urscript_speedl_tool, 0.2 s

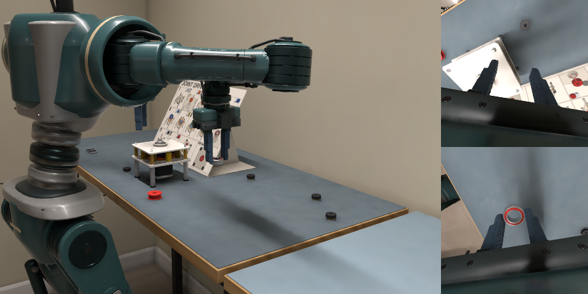R -9 306 1140, 0 100 -1, 84 0 55, 34. L -250 294 1476, 0 100 0, 6 0 100, 53. Base. Camera 455, 0 24 97, 100 0 0

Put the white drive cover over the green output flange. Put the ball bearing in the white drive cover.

speedl(in_tool([0.206, 0.008, -0.035, 0.00, 0.00, 0.00]), a=5) # right
rq_move(195) # right
speedl(in_tool([0.063, 0.044, 0.006, -0.04, 0.00, 0.58]), a=5) # left
rq_move(142) # left
set_base([0.000, 0.000, 0.00])
